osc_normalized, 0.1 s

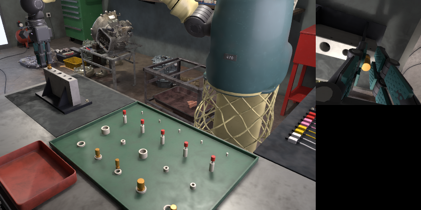R 700 -651 165, -1 -1 -100, -16 -99 1, 16. Camera 1323 344 522, -74 -48 -48, -55 84 0

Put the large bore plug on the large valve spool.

[0.001, 0.004, -0.039, 0.000, 0.000, 0.000, 0.84]
